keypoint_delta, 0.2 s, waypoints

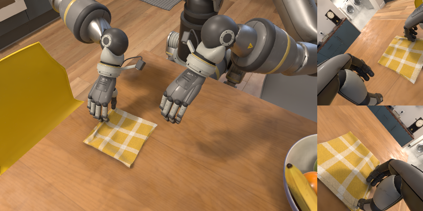R -129 565 455, 0 100 0, -35 0 -94, 35, tips 12 16 104, 18 63 105, 3 63 105, -11 64 102, -24 65 92. L 51 462 386, 0 100 1, 73 0 68, 35, tips 12 -15 105, 18 -63 105, 3 -63 105, -11 -63 102, -23 -65 92. Camera 1338, 2 76 65, 100 -2 0

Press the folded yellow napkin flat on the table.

R500510501501500498501499498t500500500m500500500r500500500l500500500 L500500500496500497503500503t500500500i500500500m500500500r500500500l500500500
